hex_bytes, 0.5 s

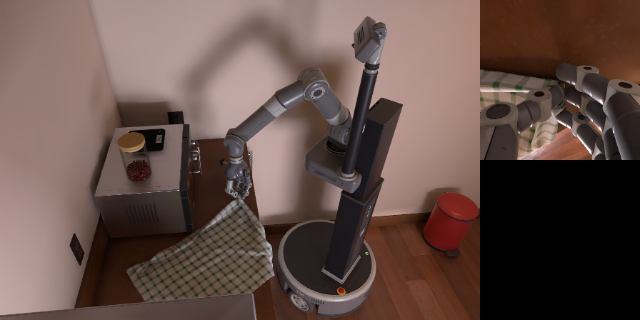R -29 1194 1194, 2 98 -18, 72 12 68, 0, tips 0 -9 174, 30 4 176, 0 15 179, -30 5 176. Camera 2166, -1 64 77, 100 1 0

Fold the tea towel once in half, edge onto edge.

88B8C48018227CF9C7FFF800800800800800800800800800800800800
